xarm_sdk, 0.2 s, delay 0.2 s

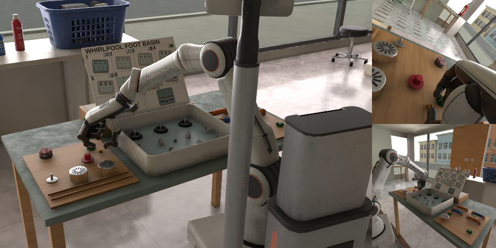R 594 367 18, 2 7 -100, 27 96 7, 12, tips 24 42 155, 25 90 156, 9 61 106, -14 57 94, -31 56 84. Base. Camera -795 582 754, 84 -34 -42, -36 -93 2
arm.set_servo_cartesian([593.8, 367.1, 18.2, 175.7, -0.1, 164.5])
arm.set_gripper_position(75)
arm.move_thumb(24.1, 42.5, 154.7)
arm.move_index(24.8, 90.3, 156.3)
arm.move_middle(9.1, 61.4, 105.5)
arm.move_ring(-14.1, 57.0, 93.9)
arm.move_little(-30.6, 55.8, 84.3)
base.move(0.0, 0.0, 0.0)

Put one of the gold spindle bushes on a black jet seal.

arm.set_servo_cartesian([594.4, 365.7, 17.6, 175.6, -0.1, 164.4])
arm.set_gripper_position(77)
arm.move_thumb(24.1, 42.3, 154.7)
arm.move_index(24.9, 90.2, 156.1)
arm.move_middle(9.0, 61.5, 105.8)
arm.move_ring(-14.1, 57.0, 94.2)
arm.move_little(-30.3, 55.8, 84.4)
